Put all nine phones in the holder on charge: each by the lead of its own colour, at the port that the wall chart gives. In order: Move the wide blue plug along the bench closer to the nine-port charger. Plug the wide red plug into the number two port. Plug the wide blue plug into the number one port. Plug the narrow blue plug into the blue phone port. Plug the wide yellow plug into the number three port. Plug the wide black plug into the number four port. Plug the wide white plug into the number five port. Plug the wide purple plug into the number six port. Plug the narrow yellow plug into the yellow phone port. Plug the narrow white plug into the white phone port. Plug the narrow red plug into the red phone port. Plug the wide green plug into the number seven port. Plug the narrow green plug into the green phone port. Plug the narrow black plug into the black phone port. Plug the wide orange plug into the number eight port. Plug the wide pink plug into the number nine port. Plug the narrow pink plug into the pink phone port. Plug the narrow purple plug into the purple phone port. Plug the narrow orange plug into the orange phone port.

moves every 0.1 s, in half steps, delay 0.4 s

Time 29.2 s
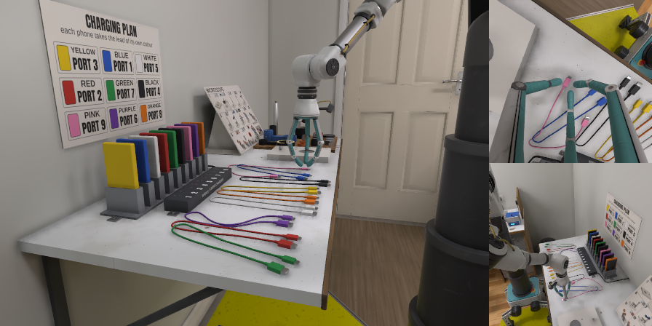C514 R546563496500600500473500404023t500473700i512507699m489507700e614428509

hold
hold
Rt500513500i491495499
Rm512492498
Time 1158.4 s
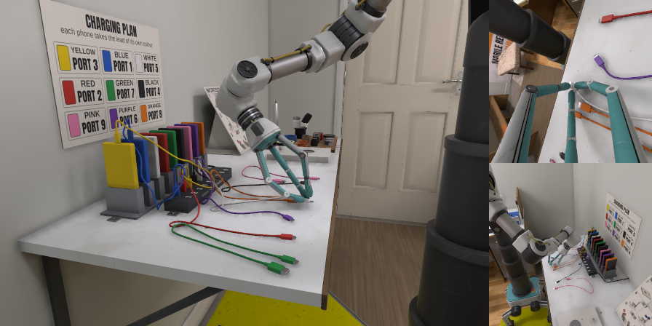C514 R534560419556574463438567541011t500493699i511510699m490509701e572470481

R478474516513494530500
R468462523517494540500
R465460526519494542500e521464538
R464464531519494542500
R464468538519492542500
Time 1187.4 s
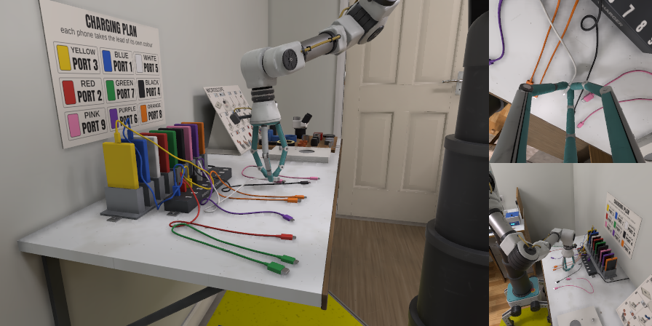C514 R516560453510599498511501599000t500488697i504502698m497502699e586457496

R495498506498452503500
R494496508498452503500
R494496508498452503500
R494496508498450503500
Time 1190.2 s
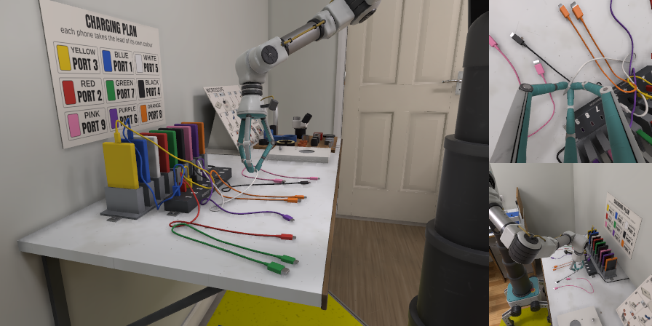C514 R503557464500596473406490467000t500488697i504502698m497502699e583443502

R483504512485454506500
R483502512485454506500
R484502511485458506500
R486504512486468505500
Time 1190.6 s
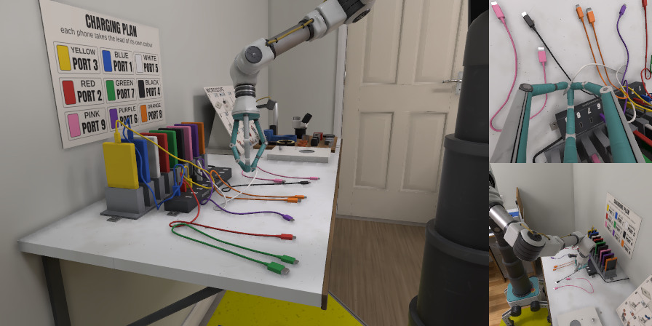C514 R500557466504593464418482445000t500488697i504502698m497502699e578444501

R486504512
R490502510498506496500
R494502505503528492500
R499500504506540489500
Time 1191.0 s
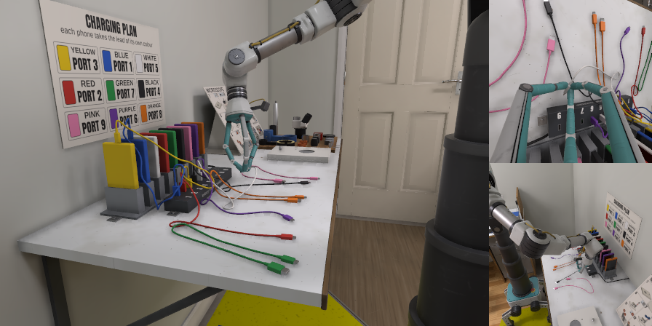C514 R497557467511590457435473429000t500488697i504502698m497502699e571446497

R502502501506546489500e508492509
R502502501506546489500
R502502501508548489500
R502500501508548489500
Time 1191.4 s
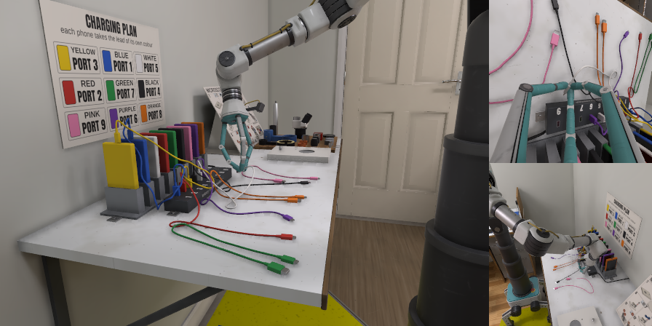C514 R495558469510589456429475434000t500488697i504502698m497502699e570447496

R504500498508546489500
R503502500507546490500
R501502498507546490500
R501502498507548488500
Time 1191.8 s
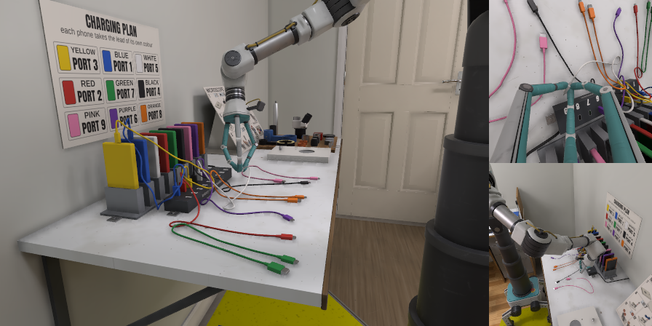C514 R495558469504590458412483455000t500488697i504502698m497502699e573445499

R501500498507548488500
R501500498508546489500
R502500497508546489500
R501502498508546489500e499494502
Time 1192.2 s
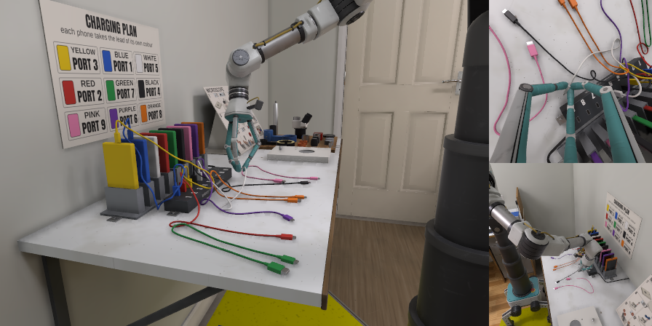C514 R494558469499592461402490480000t500488697i504502698m497502699e576444500

R502502497508546489500
R501502498508546489500
R501500498508546489500
R501500498508548489500
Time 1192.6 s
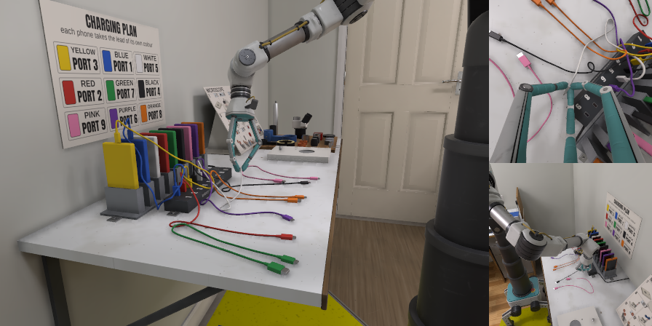C514 R494558469496594467400498508000t500488697i504502698m497502699e578443501

R501500498507544490500
R501502498505532494500
hold
hold
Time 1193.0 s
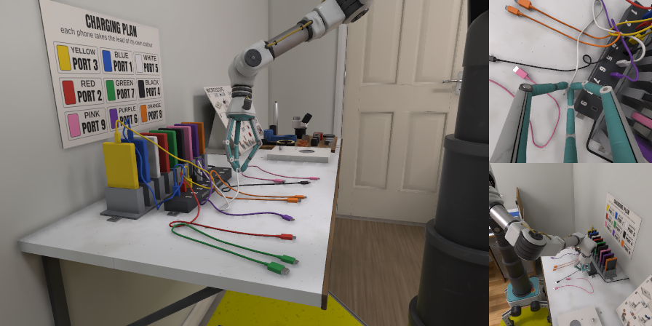C514 R494558469494596474408505538000t500488697i504502698m497502699e579443501

hold
hold
hold
R501500498504516495500
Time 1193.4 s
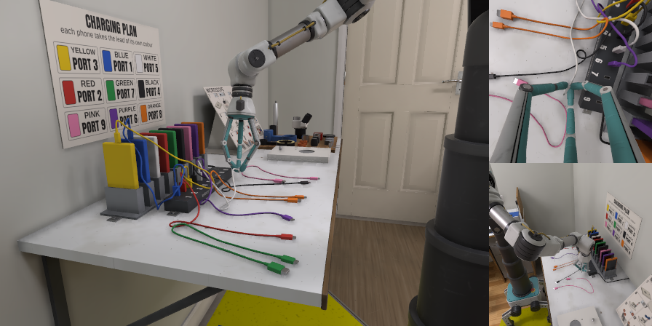C514 R494558470493597477414506551000t500488697i504502698m497502699e579443501

R501500498506532492500
R501500496508542489500
R501502498508546489500
R500502497508546489500
R500502497510546487500
R500500497510546487500e477506490
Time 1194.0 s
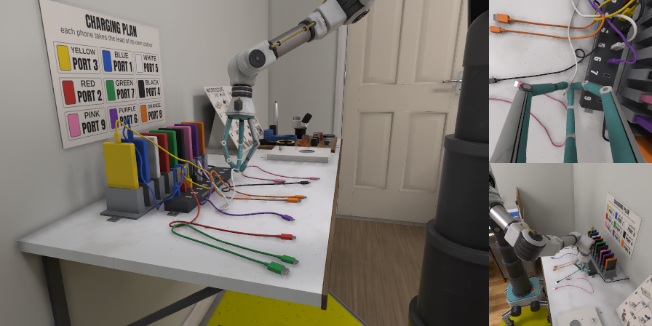C514 R494558470494598479421508560000t500488697i504502698m497502699e579444501

R500500497510546487500
R498500499510546490500
R500502497510546490500
R500502497508546489500
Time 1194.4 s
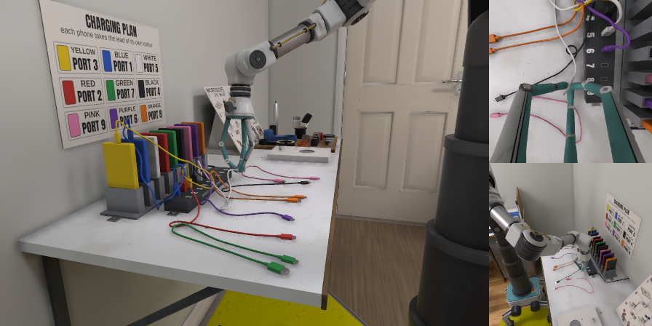C514 R494559470496599486441509580000t500488697i504502698m497502699e577446500

R500502497508546489500
R500502500510548487500
R500502500510546487500
R498502499510546487500e467508480
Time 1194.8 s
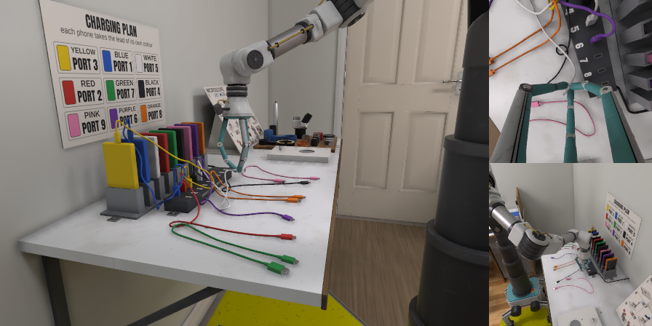C514 R493559470500600492465507593000t500488697i504502698m497502699e574447498

R498502499508546489500
R497502498510546490500
R500502500510546490500
R498502499508546489500
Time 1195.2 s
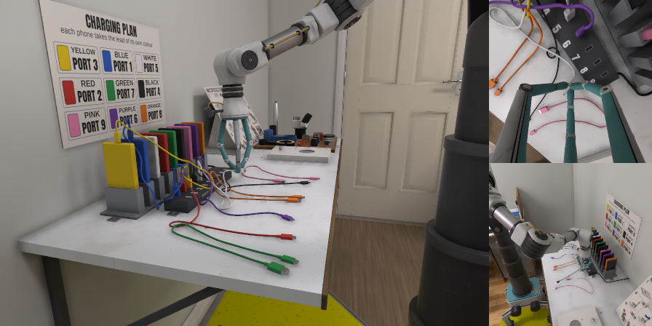C514 R493559470506600496493504600000t500488697i504502698m497502699e570449496

R500502500510546487500
R500502500510546487500
R498502499510546487500
R499502502508546489500e467506478
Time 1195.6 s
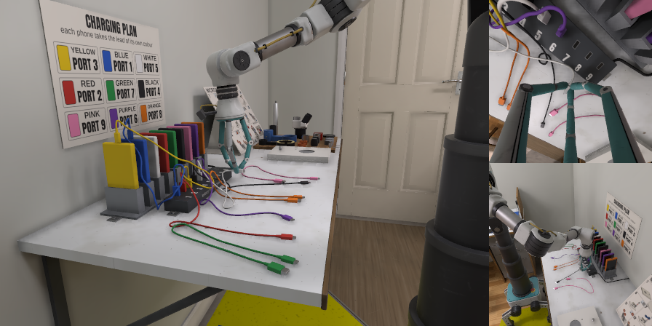C514 R493559470512599499521498598000t500488697i504502698m497502699e566450493

R500502500508546489500
R499502502511546488500
R497502500510546487500
R499502502510546487500
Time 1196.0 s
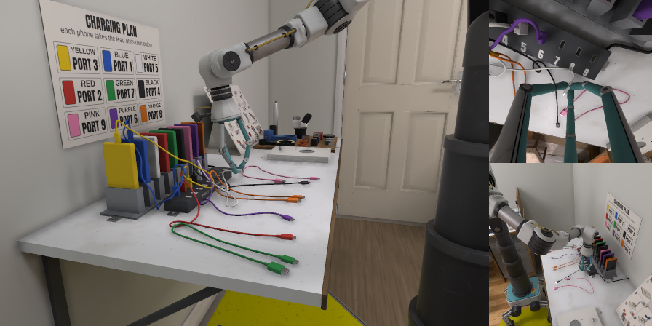C514 R493559470520598500549490586000t500488697i504502698m497502699e562452490

R499502502508546489500
R500502503508546489500
R497502500510544490500e479528464
R497502500510540490500e495566444
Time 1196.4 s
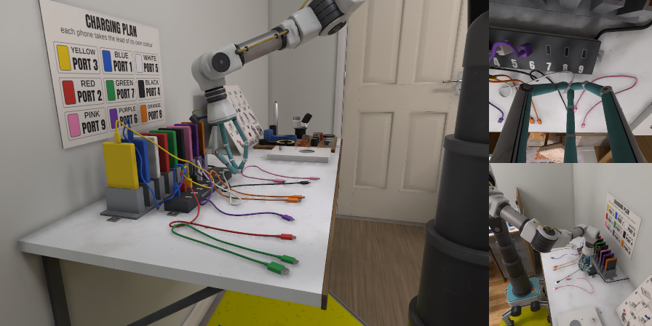C514 R493559470527596499568482571000t500488697i504502698m497502699e558453486

R499502502507534490500e505592424
R505504504506532492500e504596411
R505504504507534490500e493584400
R505506506508540489500e475570386
